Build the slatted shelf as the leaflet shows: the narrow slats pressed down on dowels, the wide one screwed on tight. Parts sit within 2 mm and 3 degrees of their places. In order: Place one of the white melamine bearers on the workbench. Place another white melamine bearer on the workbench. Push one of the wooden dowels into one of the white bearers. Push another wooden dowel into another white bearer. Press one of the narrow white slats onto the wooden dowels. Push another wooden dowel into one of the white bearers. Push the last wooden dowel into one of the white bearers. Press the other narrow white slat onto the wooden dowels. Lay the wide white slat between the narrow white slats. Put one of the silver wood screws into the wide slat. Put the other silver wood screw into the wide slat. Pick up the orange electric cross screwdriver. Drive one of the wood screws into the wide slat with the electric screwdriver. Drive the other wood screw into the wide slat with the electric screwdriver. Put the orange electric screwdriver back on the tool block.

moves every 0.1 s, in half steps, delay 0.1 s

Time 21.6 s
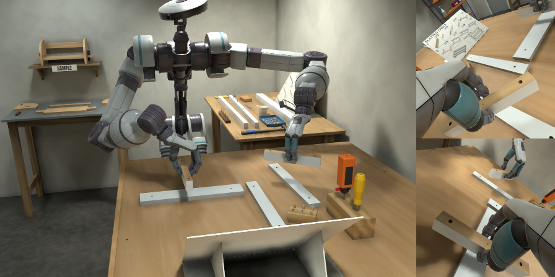C518 R472647608499600499598501520018t522537653i531575654m506576655e380632675 L580645633499600499542501591018t523461653i532422654m506422654e633571760

R478500567503502499500 L442500537502536501500
R475498568 L441500539499538502500
R476498571 L443502540499538502500
R478496572503502499500 L442502542502536501500
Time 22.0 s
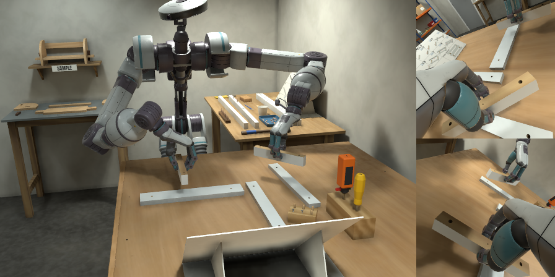C518 R468648622500600499598500518018t522537653i531575654m506576655e371637683 L568645641499600498564502577018t523461653i532422654m506422654e633572761

R480494571 L442504542502536501500
R479496570 L440504541502538501500
R479500570 L443504540502538501500e497502485
R479504570500502500500 L442502542501536503500
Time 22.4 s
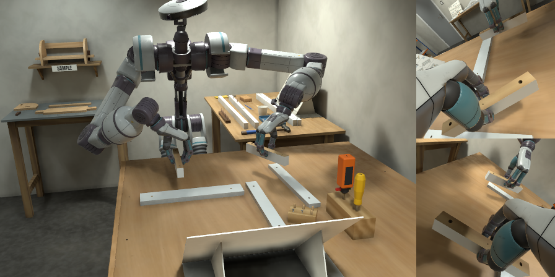C518 R463647637500600500599500517018t522537653i531575654m506576655e362640691 L556645649499600498582502557018t523461653i532422654m506422654e633573761

R481514567 L444502542501536503500
R483526561 L444502545502536501500
R488536544503500499500 L444506541502536501500
R494544524 L445516536502536501500
